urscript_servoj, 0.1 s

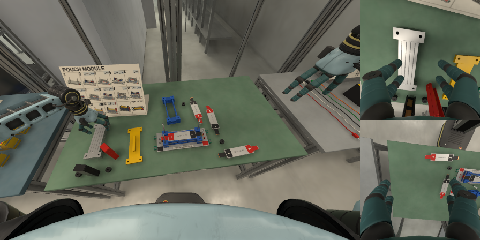R joints 90 73 -65 90 -90 115 92, 449 -439 340, 0 0 -100, -25 97 0, 112, tips 19 -66 131, 19 66 131, -19 66 131, -19 -66 131. L joints 69 75 -83 94 -96 77 -55, 452 420 93, 0 0 -100, 26 -97 0, 68, tips 19 42 131, 19 -42 131, -19 -42 131, -19 42 131. Torso joints 780. Base. Head 0 54. Camera 126 0 620, 58 0 -81, 0 -100 0
servoj([1.5791, 1.2737, -1.1353, 1.5643, -1.5739, 2.0114, 1.6098]) # right
rq_move(0) # right
set_thumb([0.019, -0.066, 0.131]) # right
set_index([0.019, 0.066, 0.131]) # right
set_middle([-0.019, 0.066, 0.131]) # right
set_ring([-0.019, -0.066, 0.131]) # right
servoj([1.1957, 1.3101, -1.4431, 1.6461, -1.6828, 1.3406, -0.9664]) # left
rq_move(99) # left
set_thumb([0.019, 0.042, 0.131]) # left
set_index([0.019, -0.042, 0.131]) # left
set_middle([-0.019, -0.042, 0.131]) # left
set_ring([-0.019, 0.042, 0.131]) # left
set_torso([0.780])
set_base([0.000, 0.000, 0.0000])
set_head([0.0016, 0.9499])

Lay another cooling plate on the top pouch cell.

servoj([1.1656, 1.3051, -1.4485, 1.5254, -1.6621, 1.2958, -1.1963]) # left
rq_move(98) # left
set_middle([-0.019, -0.043, 0.131]) # left
set_base([0.000, 0.000, -0.0001])
